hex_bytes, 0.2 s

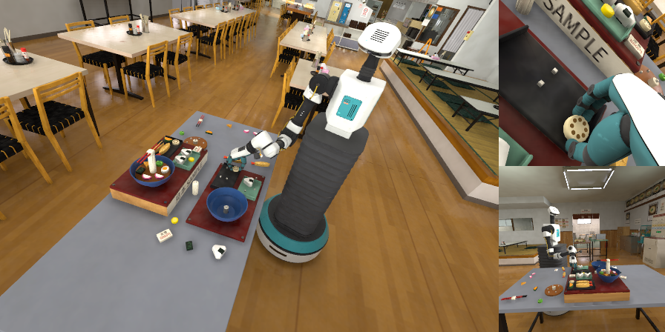R 66 793 915, 0 100 1, -100 0 7, 29, tips 15 23 124, 23 67 125, 7 67 125, -10 43 55, -22 42 50. Base. Camera 1602, 11 64 76, 99 -17 0

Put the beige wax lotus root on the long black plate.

7FA8058017E5814665DBB819804800800800800800800800800800800800800800800800800
